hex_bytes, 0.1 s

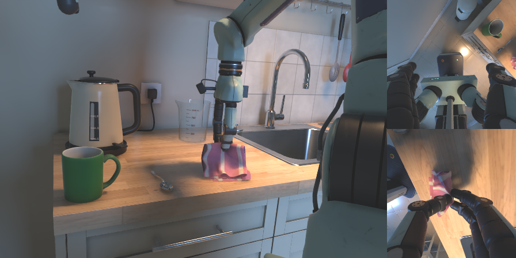R 96 209 770, 1 100 -1, -10 1 100, 0, tips 0 -10 177, 15 7 178, -15 7 178. L -192 -65 308, 0 100 0, 35 0 94, 152, tips 0 92 177, 15 -91 178, -15 -91 178. Camera 290, 1 23 97, 100 -6 0

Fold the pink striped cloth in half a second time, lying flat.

7FC87F85D800800800FFF800800800800800800800800800800800800800800800000800800800800800800800800800
